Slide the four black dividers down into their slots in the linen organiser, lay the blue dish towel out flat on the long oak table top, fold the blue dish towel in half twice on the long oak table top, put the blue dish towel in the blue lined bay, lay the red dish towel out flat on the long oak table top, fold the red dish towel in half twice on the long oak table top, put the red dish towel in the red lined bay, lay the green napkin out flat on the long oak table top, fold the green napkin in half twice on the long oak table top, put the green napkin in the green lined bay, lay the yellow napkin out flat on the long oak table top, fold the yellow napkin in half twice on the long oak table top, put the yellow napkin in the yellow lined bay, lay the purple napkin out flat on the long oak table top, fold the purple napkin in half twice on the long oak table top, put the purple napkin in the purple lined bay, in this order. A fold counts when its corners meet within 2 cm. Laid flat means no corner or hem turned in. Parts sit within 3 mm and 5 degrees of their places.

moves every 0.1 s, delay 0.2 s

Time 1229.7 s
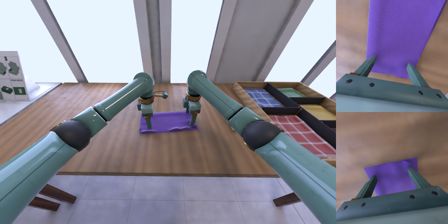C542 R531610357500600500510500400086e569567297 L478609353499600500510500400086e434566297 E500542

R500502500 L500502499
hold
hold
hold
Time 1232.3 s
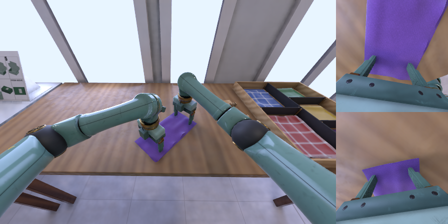C542 R522611358500600500573500432086e560566297 L486611320500600500573500432086e419567293 E500542

R500501499500500500500
hold
hold
R500501500
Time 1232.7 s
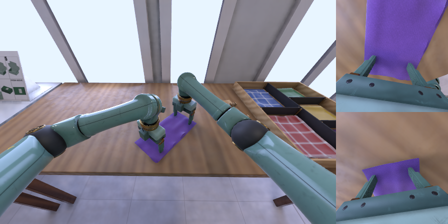C542 R522611358500600500574500433086e560566297 L486611319500600500574500433086e419567293 E500542

L501501498500499500500
R498501499500498500500 L502502496500498500500
R496501498500495500500 L503502494500496500500
R493501497500492501500 L505502489500492500500
R491501496500490501500 L507502484500489501500
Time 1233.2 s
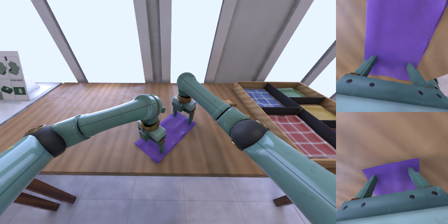C542 R521611358500600500576500435086e560566297 L486611318500600500575500434086e419567293 E500542

R490501495500488500500 L508502482500488501500
R489501495500488500500 L509502483500487500500e504501501
R488501495500488500500 L509502484500487500500
R487501494500487501500 L510502484500487500500
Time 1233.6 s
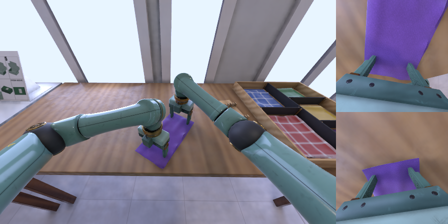C542 R517611356500600500585500448086e558566297 L489611312500600500585500448086e419565294 E500542

R486501493500487501500 L511502484500487500500
R487501493500487500500 L511501484499487501500
R487501493500487500500 L511501484499487500500
R487501492500487501500 L511501484500487500500
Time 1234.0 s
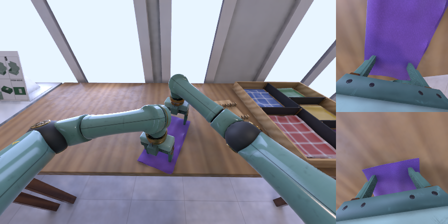C542 R512611354500600500594500466086e555567297 L493611305500600500594500465086e422564295 E500542

R487501490500487501500 L510501485500487500500
R487501489499488500500 L510501487500488500500
R487501490499488500500 L510501488500488500500e510499502
R488500491500489500500 L509501489500489500500e510500501
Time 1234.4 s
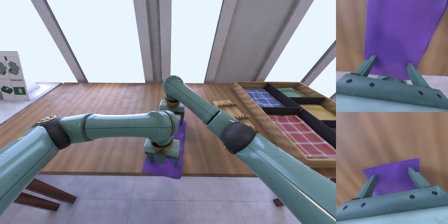C542 R507611350500600500599500485086e553568296 L498611298500600500599500484086e425562297 E500542

R491500493500492500500 L507501491499492500500
R494501496500495501500 L505501494499495500500
hold
hold
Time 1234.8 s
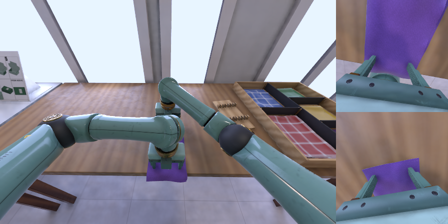C542 R502612347500600500600500499086e551569295 L501611295500600500600500498086e429561298 E500542

hold
R500499499 L501499500
R500496499 L501497499
R500492499 L501493499
R500488499500500500500 L501488499
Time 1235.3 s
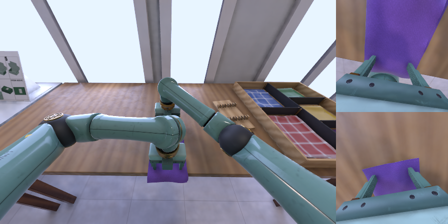C542 R502611347499600500600501500086e551569295 L501611294500600499600500500086e429561298 E500542

R500487499 L500487499
R500487500 L500487500
R500490500 L500490500
R500494499 L500494499
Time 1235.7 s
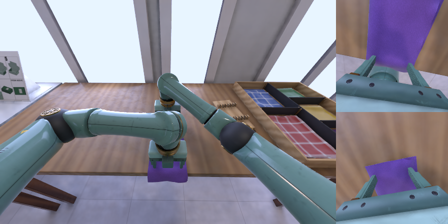C542 R502607347499600500600501500086e551567296 L502607294500600500600500499086e430557299 E500542

R501497499
L500499500
hold
hold
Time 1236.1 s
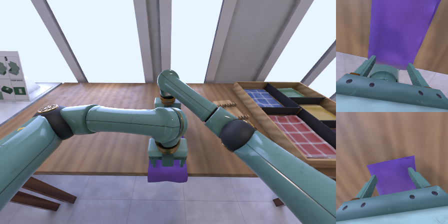C542 R502604347499600500600501500086e551565296 L502604294500600500600500499086e430555299 E500542

hold
R502498500500503500470 L498498502501502501470
R504496501500506501500 L495496505501505501500
R508493502500510502500 L492494510501510502500
R512491503500514503500 L489492515501514503500e494500499
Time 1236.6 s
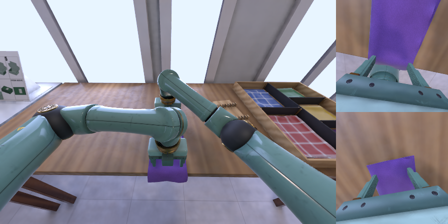C542 R502604347499600500600501498065e552565297 L501604294499600500600501498074e430554299 E500542

R514489503501516503500 L487490517501516503500
R513489503501517503500 L487489517502517503500
R513488503500517503500 L487488517502518503500
R514488504500517504500 L487489518502517503500
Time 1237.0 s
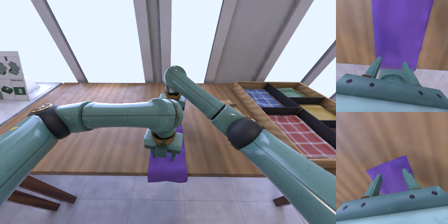C542 R507601348495600501598505479056e557565297 L497601300496600502598504479056e427553299 E500542

R513489504500517504500 L488490519502517503500
R511490504500517503500 L489491520502517504500
R508492503502517504500 L491492521503516504500e499502500
R505494503504517504500 L493492524505516504500e501505500
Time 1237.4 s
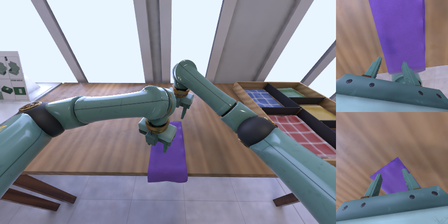C542 R512596350490599503588510454056e565563298 L491596309493600506588509454056e424551299 E500542

R503495503505516504500 L495493526506516504500
R503494503505516505500 L496494528506516504500
R504494503504516505500 L496494527506516504500
R503495503504516505500 L497494527506516504500
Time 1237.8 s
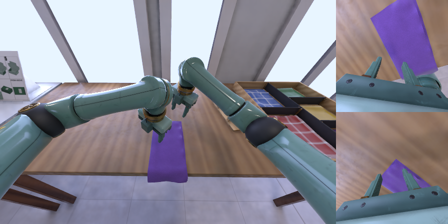C542 R515593352486598512573518434056e570563297 L488593319490599514574517435056e424552298 E500542

R503495503505517504500 L497494527506516504500
R502495503505517504500 L497494528506516504500e503507499
R502495504505516504500 L498495528506516503500
R501496504505516504500 L499496528506516503500
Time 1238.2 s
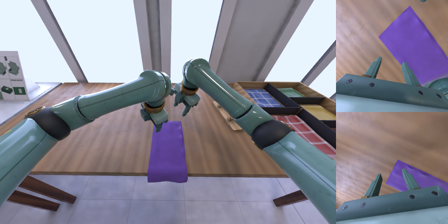C542 R516591353483596522553528420056e575565296 L487590331489596524554526420056e425555298 E500542

R500496505506515504500e501506498 L501496527508515503500
R499496506507515503500e499507498 L502495526509515501500
R498496507508516502500 L502495526509515500500
R497496507508516502500 L502496526509515501500
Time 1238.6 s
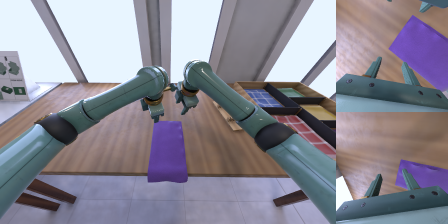C542 R517589356484593534530537412056e577567295 L486588344491593535532536413056e428561298 E500542

R497496507508515502500 L503496525510514501500
R498496506508513502500 L503496523509513500500
R498497504506510502500 L502497517507510500500
R498499502503506501500 L502498510505506500500
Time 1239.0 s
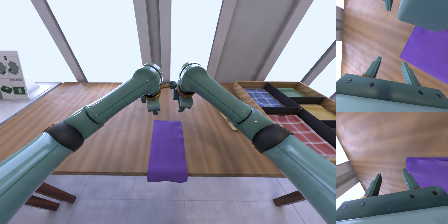C542 R516587359491588547507548413056e575568295 L487587355499588547512547413056e430567296 E500542

R499499501502503500500 L502498504503503500500
R500499500 L501499501
hold
hold
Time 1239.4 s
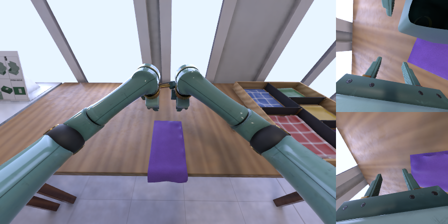C542 R515587361495584554497553416056e574569295 L488586361504585553502553415056e429568295 E500542

hold
hold
hold
L499499499
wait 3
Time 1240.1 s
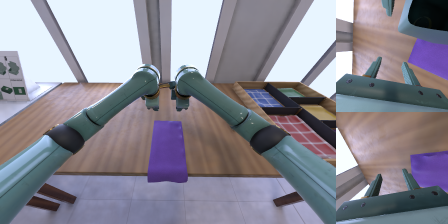C542 R515587360495584554497554416056e574569295 L488586361504584554502553416056e429568295 E500542

B497500500
B487500500
B474500499
B461500499
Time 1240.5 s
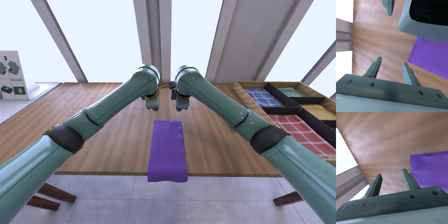C542 R515587360495584554497553416056e574568295 L488586361504585553502553415056e429568295 E500542

B451500499
L500499498 B444500499
B440501499
B440501499
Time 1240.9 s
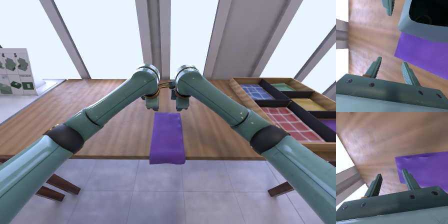C542 R515587360495584554497554416056e574569298 L488586361504584553502553415056e429568298 E500542

B443500499
B450500499
B460500499
B472500500
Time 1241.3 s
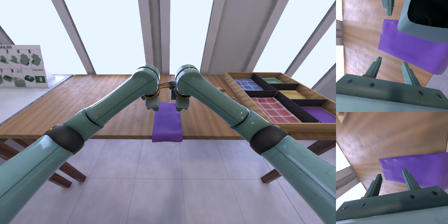C542 R515587361495584554497554416056e574569298 L488586361504584554502554416056e429568298 E500542

B486500500
hold
hold
hold
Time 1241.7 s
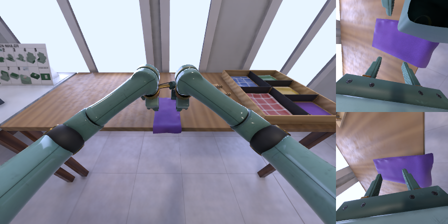C542 R515587361495584554497554416056e574569296 L488586361504584554502554416056e429568296 E500542

hold
hold
hold
R500501498503500500500 L500501497503500500500
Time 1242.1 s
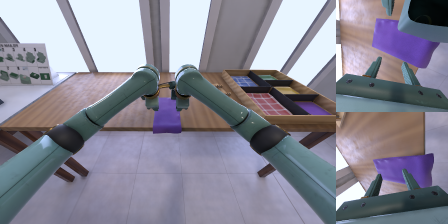C542 R515587361495584554497554416056e574569295 L488586361504584554502554416056e429568295 E500542

R500502495506500500500 L500502494506500500500
R499504490511501500500 L500504491510499500500
R499506487515501500500 L500506488515499500500
R498507485517500500500 L499508485518498500500
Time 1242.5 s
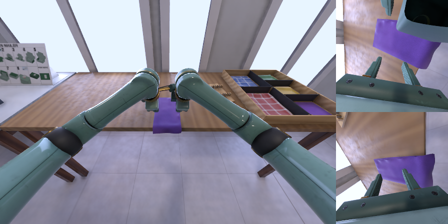C542 R515587359495580559497559419056e575570294 L488587359504581559503559419056e428570294 E500542

R498508485518501500500 L499509483518498500500
R499509484518501500500 L500509483518499500500
R499509483518501500500 L500509482518499500500
R500509482517501500500 L500508480517499500500
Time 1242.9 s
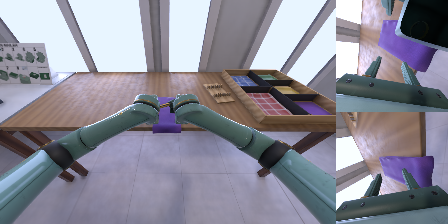C542 R514591353496562578496578437056e580579289 L487590353502563578505578437056e422578289 E500542

R500509481517501500500 L500507480516499500500
R500509480516501500500 L499508480516499500500
R500509480516500500500 L499510480516499500500
R500510482515500500500 L499511482515499500500
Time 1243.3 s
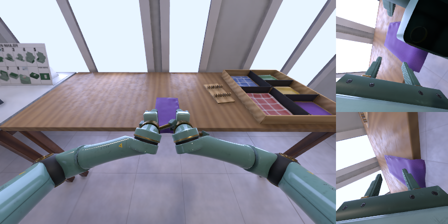C542 R514595345497540591495591459056e585587282 L487594344501541591505591459056e417586282 E500542

R500512483513501500500 L500512484513499501500
R500513485511501500500e501508491 L500513486511500501500
R500514487509501500500 L501514488509500500500
R500515489508500500500 L501515489508499500500
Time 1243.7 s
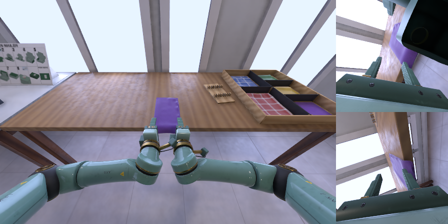C542 R514600337498521598495598479056e587592276 L487599337500521598505598479056e415592275 E500542

R500515490507500500500 L501515490508499500500e502506495
R500515492505500499500 L500514493505500500500e501504497
R500515495 L499513496502500500500e500504497
R500514499 L499514498500500500500
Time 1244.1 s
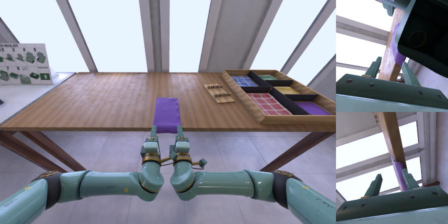C542 R514607333498509600495599491056e587596272 L487606332500509600506599491056e415595272 E500542

R500513500499500500500 L499513500499500500500
R500509500498500500500 L499510500498500500500
R500505500 L500506500
R500502500
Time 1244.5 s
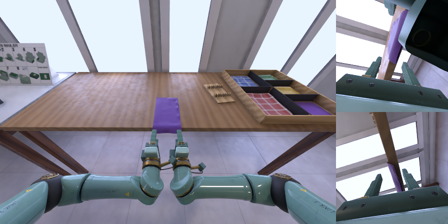C542 R514612332498509600495599491056e587597271 L487612332500509600506599491056e415597271 E500542

hold
hold
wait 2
R500499502 L500499501
R500498504 L500499504
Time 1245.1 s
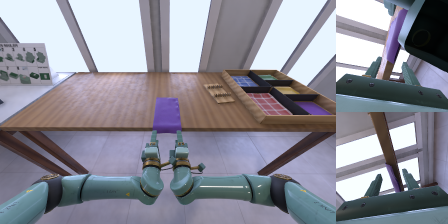C542 R514614332498510599495599490056e586598271 L487613332500510599506599490056e416597270 E500542

R500497507501500500500 L500499507501500500500
R500497510502501501500 L501498510502500500500
R500497512502500501500 L501498512502500500500
R500497512502500500500e498493508 L500498513502500500500
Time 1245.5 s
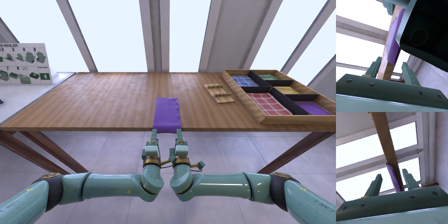C542 R514613335499509600495599491056e586597271 L487612334500509600506599491056e416596271 E500542

R500498511502500499500 L500498512502500500500
R499498510502500500500 L499498511
R500499508 L499498508501500500500
R501499505 L500498505
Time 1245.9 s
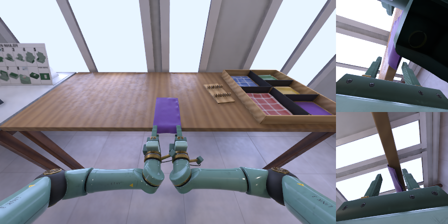C542 R514612340499506600495600494056e585595274 L487612340499506600506600494056e417595273 E500542

R500499502 L500499502
hold
hold
R500500499
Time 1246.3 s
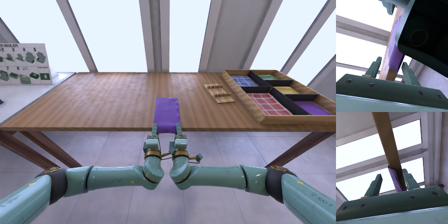C542 R514612342499505600495600495056e585594275 L487612342499505600506600495056e417594274 E500542

hold
hold
hold
R500500499
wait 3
R500499499501500500474 L501499499501500500474
R500498499
R500498499
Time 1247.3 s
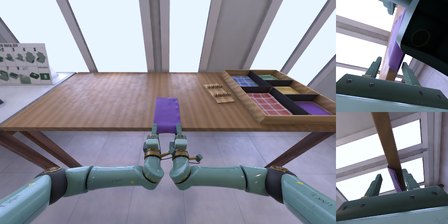C542 R514612342499505600495600495056e585594275 L487612342499505600506600495056e417594274 E500542

R500498499501500500500 L500498499501500500500
R500498499 L500497499
R499499499501500500500 L500498499
L500499499
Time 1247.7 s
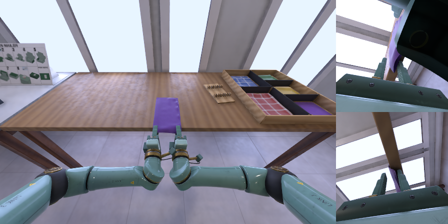C542 R514612342499504600495600496030e585594275 L487611342499504600506600496030e418594274 E500542

R500499499
hold
hold
R500500500500500500482 L500499500501500500482
R500499500
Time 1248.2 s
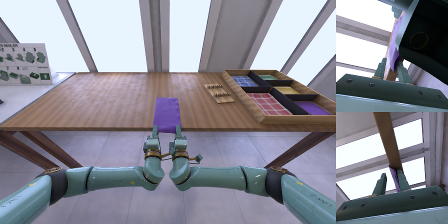C542 R514611342499503600495600497030e585595275 L487611341499504600506600496030e417594274 E500542

L500499499500500500500
R500499499
hold
R500499499
